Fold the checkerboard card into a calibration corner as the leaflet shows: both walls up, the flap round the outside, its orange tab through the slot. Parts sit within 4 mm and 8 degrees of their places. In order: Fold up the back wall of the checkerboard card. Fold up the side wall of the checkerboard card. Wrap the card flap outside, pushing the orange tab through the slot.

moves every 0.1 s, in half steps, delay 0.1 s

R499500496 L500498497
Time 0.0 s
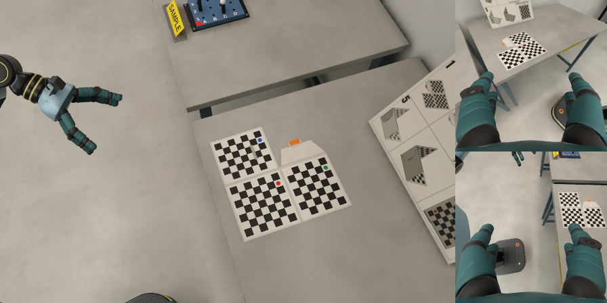C565 R460645244480573566595497532111t519434631i519566631m481566631r481434631e503653157 L422676351579555474471497404112t519566631i519434631m481434631r481566631e340674305

B503502500
B512506500
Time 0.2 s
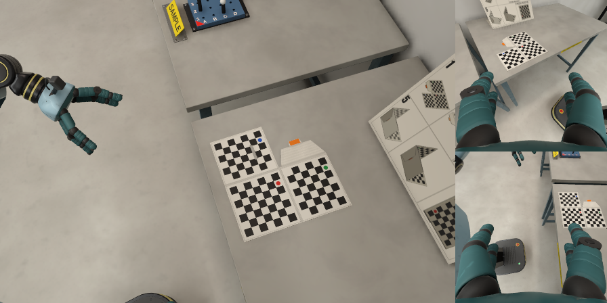C565 R460645244480573566595497532111t519434631i519566631m481566631r481434631e503653157 L422676351579555474471497404112t519566631i519434631m481434631r481566631e340674305

B524513499
R506500506 B536519499
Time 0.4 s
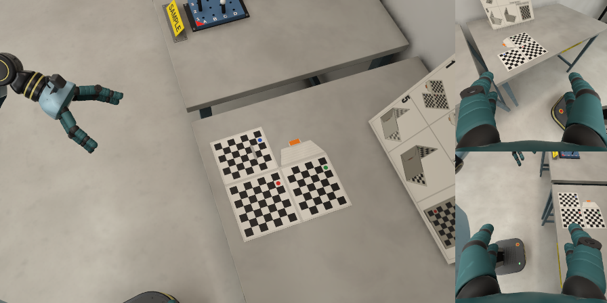C565 R461645245480572566595497532111t519434631i519566631m481566631r481434631e504653159 L423675352580555474471497404112t519566631i519434631m481434631r481566631e342674306

B546525499
B553529499
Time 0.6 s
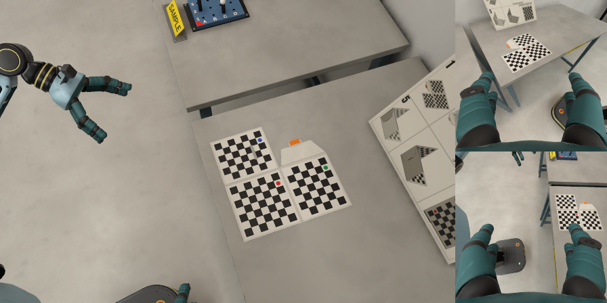C565 R466645253480572566595497531111t519434631i519566631m481566631r481434631e509653165 L429675360579555474471497404112t519566631i519434631m481434631r481566631e346674313

B557531498
L499500499 B558531498
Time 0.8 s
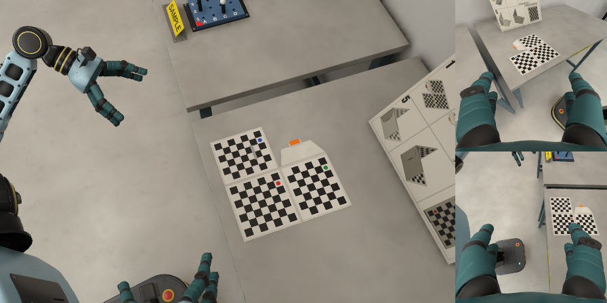C565 R474645264480573566595497531111t519434631i519566631m481566631r481434631e515653175 L437676371579555473470497405112t519566631i519434631m481434631r481566631e353674323

B556530498
B552528499
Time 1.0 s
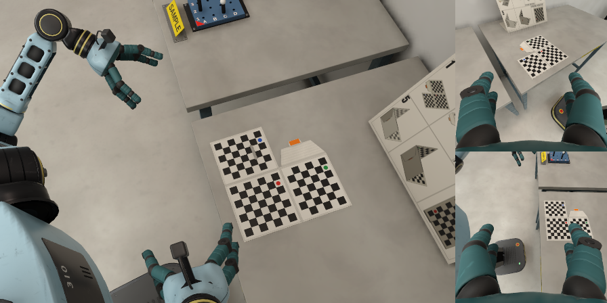C565 R482645276481573566595497531111t519434631i519566631m481566631r481434631e523653186 L445676382579555473470497405112t519566631i519434631m481434631r481566631e361674334

B544524499
B535518499
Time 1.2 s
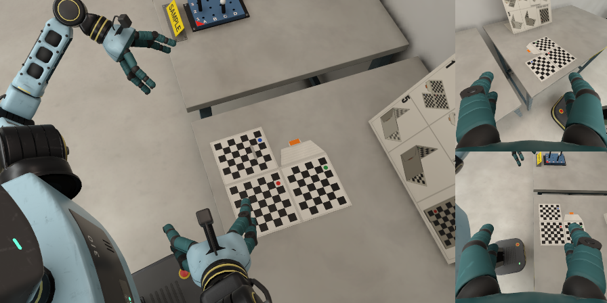C565 R489645285481573566595498531111t519434631i519566631m481566631r481434631e530653196 L452676392579555473470496405112t519566631i519434631m481434631r481566631e369674344

B523512499
B511506500
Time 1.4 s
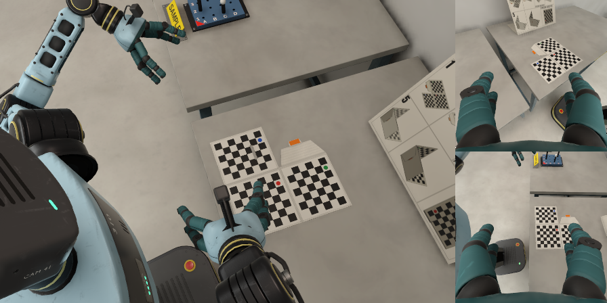C565 R494645292481573566595498531111t519434631i519566631m481566631r481434631e535653203 L457676398579555473470496405112t519566631i519434631m481434631r481566631e374674351

hold
hold
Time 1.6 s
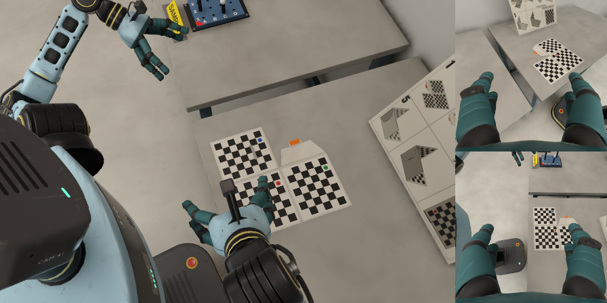C565 R495645293481573566595498531111t519434631i519566631m481566631r481434631e537653205 L458676400579555473470496405112t519566631i519434631m481434631r481566631e375674354

hold
hold
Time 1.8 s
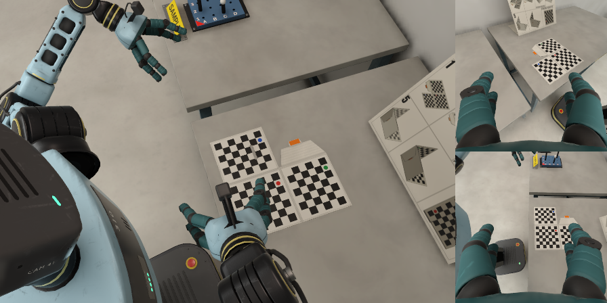C565 R494645291481573566595497531111t519434631i519566631m481566631r481434631e537653205 L457675398579555473470497405112t519566631i519434631m481434631r481566631e375674354

R504502504
hold
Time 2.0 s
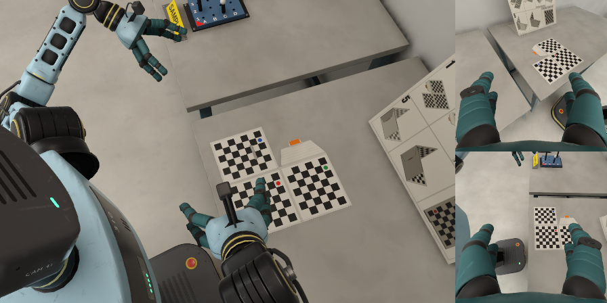C565 R494645292481573566595497531111t519434631i519566631m481566631r481434631e537653205 L458676399579555473470497405112t519566631i519434631m481434631r481566631e376674354

hold
hold
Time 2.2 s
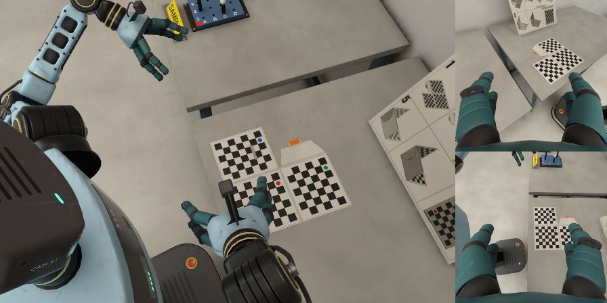C565 R495645293481573566595498531111t519434631i519566631m481566631r481434631e537653205 L458676399579555473470497405112t519566631i519434631m481434631r481566631e376674354

hold
hold
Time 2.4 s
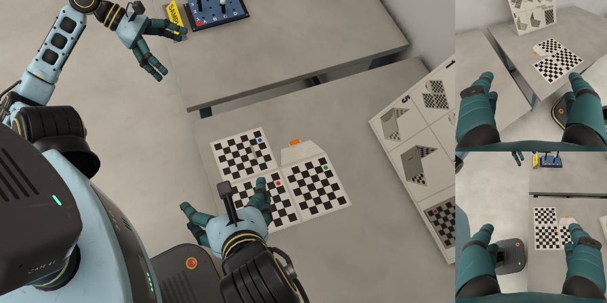C565 R494645292481573566595497531111t519434631i519566631m481566631r481434631e537653205 L458676399579555473470497405112t519566631i519434631m481434631r481566631e376674354

hold
R533508507500510511500t500511500i500490500m500490500r500510500 L524498473510510496500t500489500i500511500m500511500r500489500
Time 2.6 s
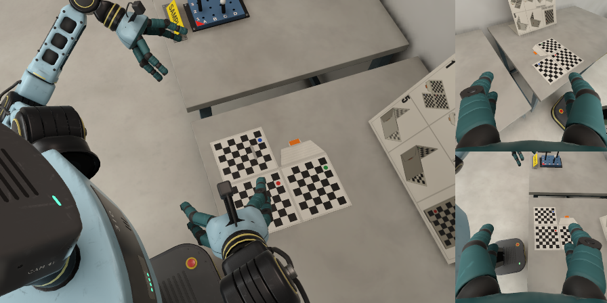C565 R494645292481573566595497531111t519434631i519566631m481566631r481434631e537653205 L458676399579555473470497405112t519566631i519434631m481434631r481566631e376674354

R564518515500522523500t500512500i500488500m500488500r500512500 L546498447523522491500t500488500i500512500m500512500r500488500
R594530522502532533500t500511500i500489500m500489500r500511500 L566500424531532488500t500489500i500512500m500512500r500488500
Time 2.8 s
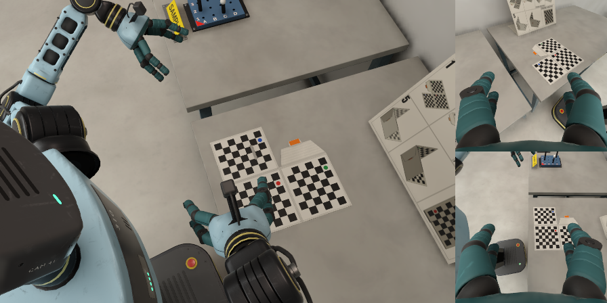C565 R496646293480572566596500529106t519439632i519562632m481562632r481438632e537653205 L459676398579555472468499405106t519561632i519438632m481438632r481562632e376674354

R604536523502536535500t500510499i500490499m500490499r500510499 L575502417534536485500t500489500i500511500m500511500r500489500
R606538523503536537500t500511500i500489500m500489500r500511500 L577504416534536485500t500489500i500511500m500511500r500489500
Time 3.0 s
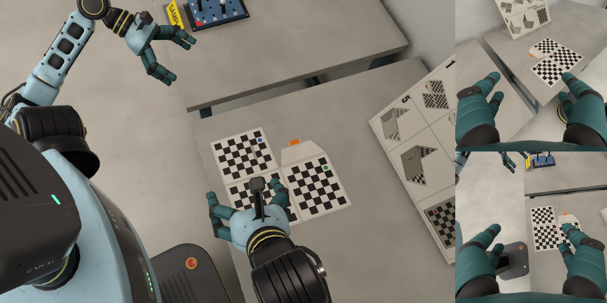C565 R504648295479570568598509520092t519446631i519554632m481554632r481445632e535656202 L465676392578555470459509409092t519554631i519446631m481446631r481554631e377675354

R605540524502536535500t500511500i500489500m500489500r500511500 L575506417534536485500t500489500i500511500m500511500r500489500
R602542524502536535500t500512500i500489500m500488500r500512500 L574506419534536485500t500489500i500511500m500511500r500489500
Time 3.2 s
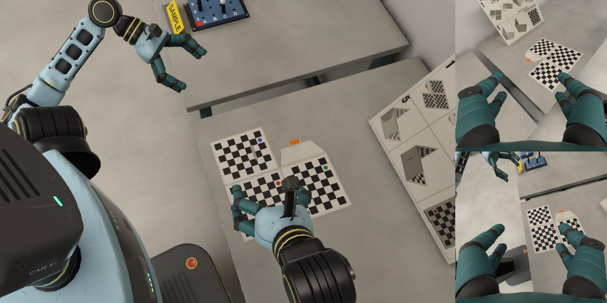C565 R513651297479568571598519511079t519453631i519549631m481549631r481451631e533659198 L471676385577555468451519415078t519547631i519452631m481452631r481548631e378676354

R601544526500538537500t500505500i500490500m500490500r500510500 L573508417534536485500t500499500i500501500m500501500r500499500e517500520
R601548526502538538500t500505500i500496500m500496500r500504500 L574510416534536485500t500492499i500513499m500513499r500487499
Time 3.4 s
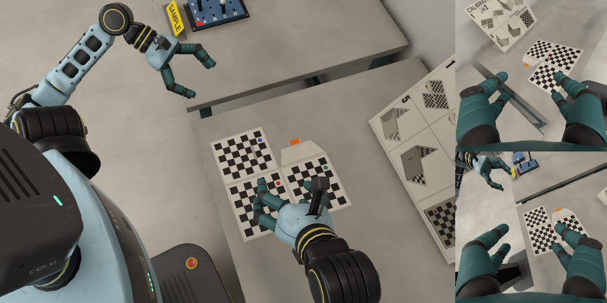C565 R521655300479565573596529502066t519460631i519543631m481542631r481458631e532661197 L477677379576555465444528422067t519541631i519458631m481458631r481542631e379677354

R599550524502538538500i500496500m500496500r500504500 L575514417535536484500t500497500i500504500m500504500r500496500
R596554524502536535500t500506499i500493499m500493499r500507499 L575516417535536484500
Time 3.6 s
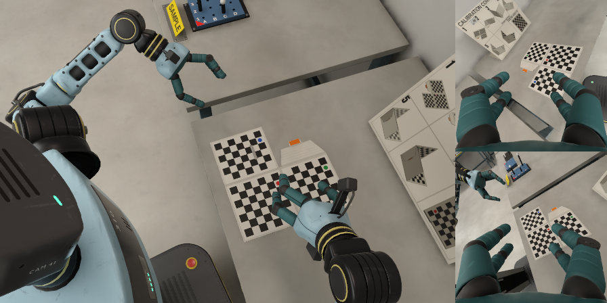C565 R529658302480563575592539492061t519462631i519539631m481539631r481461631e531663196 L483678372574556463438537431062t519539631i519461631m481461631r481539631e381677356

R595556523502536535500t500501500i500499500m500499500r500501500 L574518419535536484500t500491499i500513498m500513498r500487498
R594560524502538535500i500499500m500499500r500501500 L571520419534536485500t500500499i500500499m500500499r500500499
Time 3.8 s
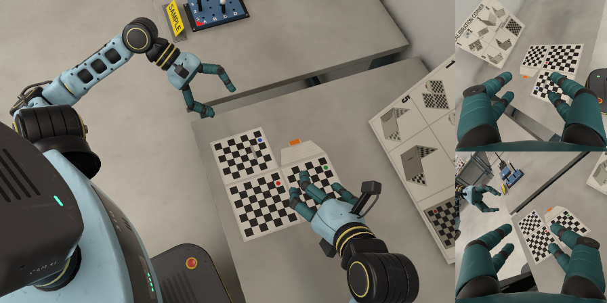C565 R537662304481561577586548484055t519464631i519536631m481536631r481464631e530665197 L489680366573556461433546442058t519537631i519463631m481463631r481537631e383677359

R591564524502538535500m500502500r500498500 L571524419534536485500t500501500i500499500m500499500r500501500
R587568523502538535500 L573528420535536487500
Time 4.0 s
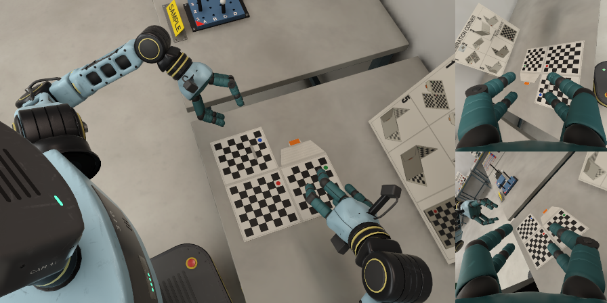C565 R545667306482558579579557476056t519464631i519537631m481536631r481464631e529667198 L495681359571557459430554453049t519534630i519468630m481468630r481532630e386676362

R582574522500538537500 L571532421537536485500
R578578520500538537500 L570538423537536485500
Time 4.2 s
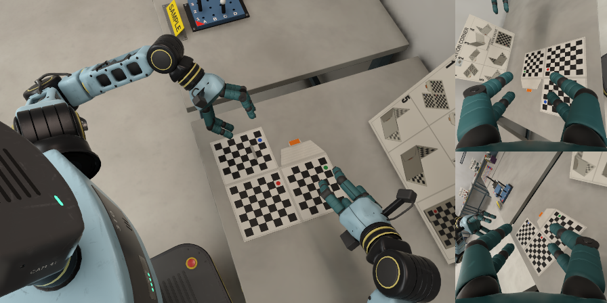C565 R552673308484557581570564468057t519463631i519537631m481537631r481463631e528669200 L501684353569559458428560466056t519537631i519464631m481464631r481536631e390675366

R575582520502538538500 L567544426535536484500
R568588519503538537500 L566550427534536485500
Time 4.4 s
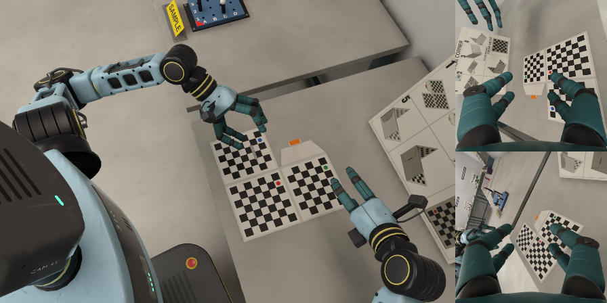C565 R558679310487555582559571462057t519463631i519537631m481537631r481463631e527671202 L507687347567560457427566480057t519537631i519464631m481464631r481536631e395674369

R561594515502536535500 L563556430534536485500
R552598512502536535500 L557566436534536485500
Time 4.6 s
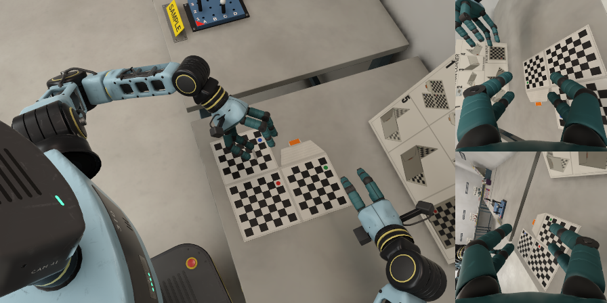C565 R564686312489553584547577457057t519463631i519537631m481537631r481463631e526673204 L512691341565562456429570493057t519537631i519463631m481463631r481536631e401676371

R541604509500536537500 L550576443534536485500
R528606508500538537500 L538588456534536485500
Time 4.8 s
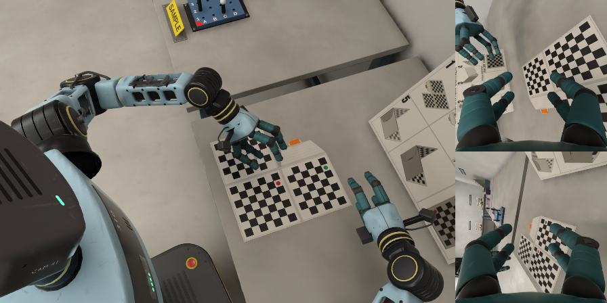C565 R569694313492552585535582454057t519463631i519537631m481537631r481463631e525675207 L517696336563563455432573507057t519537631i519463631m481463631r481536631e407678370

R516608504500536534500 L525596469535534487500
R506604503502534533500 L514598483532532487500
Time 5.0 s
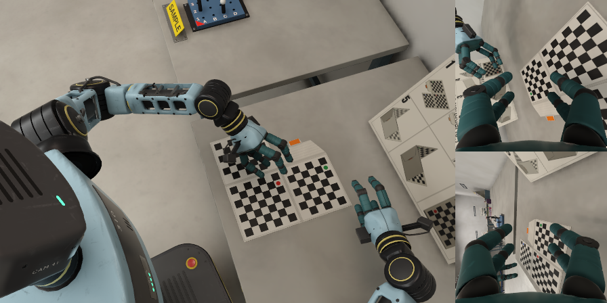C565 R571703313495551586521585451057t519463631i519537631m481537631r481463631e523678209 L520703332561565455436574520057t519537631i519463631m481463631r481536631e411681369

R499594501500530528500 L504592493530528490500
R497566500500522520500 L500566497520520491500
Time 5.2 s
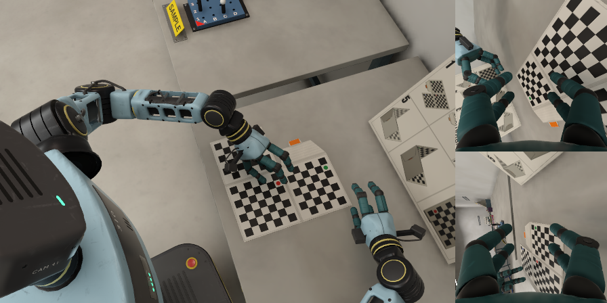C565 R572711314498550586509586450057t519463631i519537631m481537631r481463631e521681210 L522711331560567456441574532057t519537631i519463631m481463631r481536631e413683367

hold
R499512499
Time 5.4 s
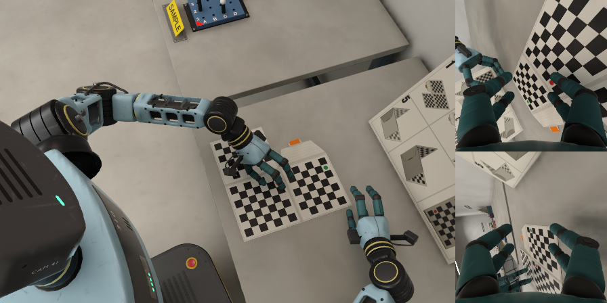C565 R572717314500550586501586450057t519463631i519537631m481537631r481463631e519683211 L522717331559568456445573540057t519537631i519463631m481463631r481536631e414683366

hold
hold
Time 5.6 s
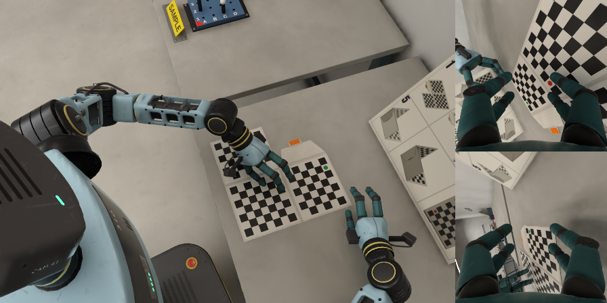C565 R572718314501550586499586450057t519463631i519537631m481537631r481463631e518683211 L522718331559568456446573541057t519537631i519463631m481463631r481536631e413683366

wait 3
R497496497
L497498497
hold
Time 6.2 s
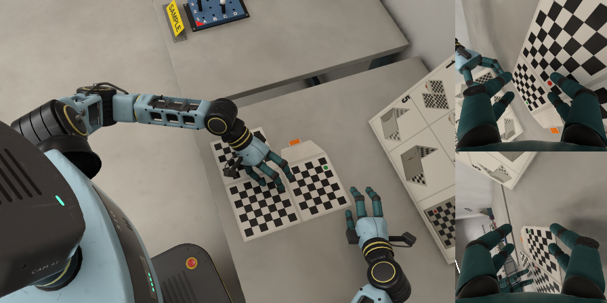C565 R572718314501550586500586450057t519463631i519537631m481537631r481463631e518683211 L522718331559568456446573541057t519537631i519463631m481463631r481536631e413683366

hold
hold
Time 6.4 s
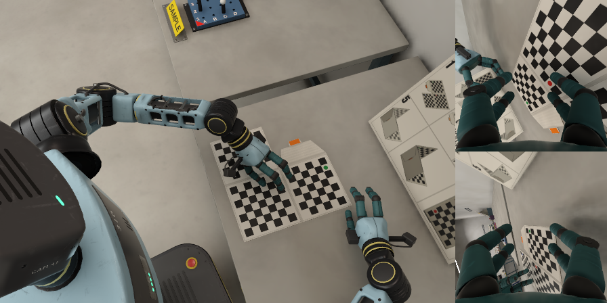C565 R572717314501550586500586450057t519463631i519537631m481537631r481463631e518683211 L521718331559568456446573541057t519537631i519463631m481463631r481536631e413683366

R497508500 L499522499
R497516500 L499544499
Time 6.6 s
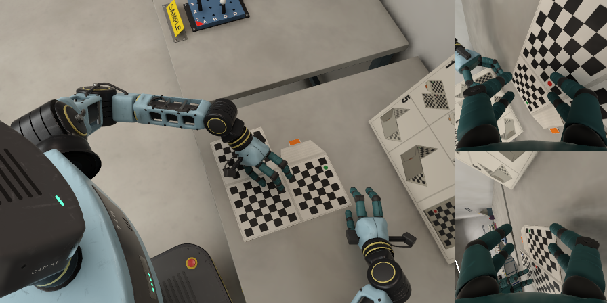C565 R572717313501550586500586450057t519463631i519537631m481537631r481463631e518683211 L521718331559568456446573541057t519537631i519463631m481463631r481536631e413683366

R497520500 L496556499
R497518500 L493550501
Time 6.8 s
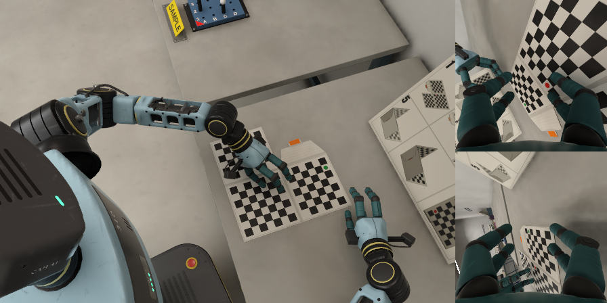C565 R572719314501550586500586450057t519463631i519537631m481537631r481463631e518684211 L522722331559568456446573541057t519537631i519463631m481463631r481536631e413684366

R497516500 L492534503
R496514501 L493526501501500501500t500503500r500503500
